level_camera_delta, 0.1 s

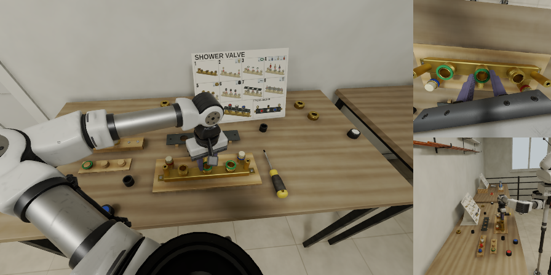R 1 487 335, 0 100 -1, -92 0 -39, 33. Base. Head -6 47. Camera 562, 0 73 68, 100 0 0

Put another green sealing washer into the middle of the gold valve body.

R500503500500500500496 B500500500
